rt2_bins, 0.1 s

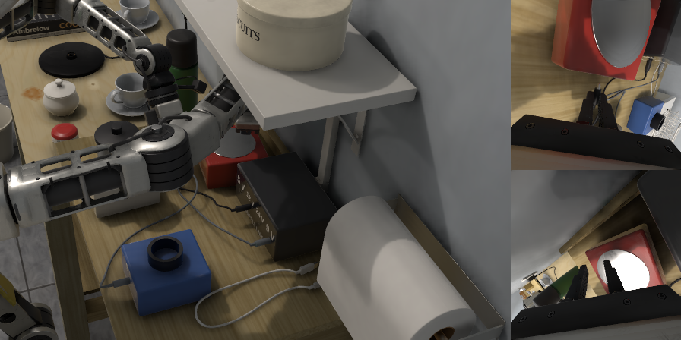R 609 58 106, 20 48 -85, -32 -79 -52, 30. L 465 56 43, 9 -57 -81, -8 -82 57, 10. Camera 130 -1008 954, 33 69 -64, 92 -38 6

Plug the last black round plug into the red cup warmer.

0 128 128 126 128 128 128 187 129 129 128 128 128 127 254
